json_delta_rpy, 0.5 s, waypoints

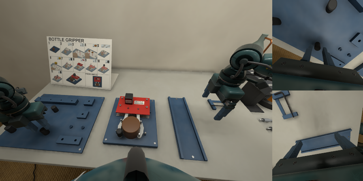R 400 -310 937, 0 0 -100, -100 9 0, 110. L 334 388 875, 0 0 -100, 27 -96 0, 34. Base. Head 0 42. Camera 113 0 1277, 74 0 -67, 0 -100 0

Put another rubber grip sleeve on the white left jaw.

{"right": {"position": {"x": 0.3, "y": 0.0, "z": 0.3}}, "left": {"position": {"x": -0.6, "y": 0.1, "z": -16.9}}, "base": {"forward": 0.1, "left": 0.0, "turn_left": 0.0}, "head": {"pan": -0.2, "tilt": 0.0}}
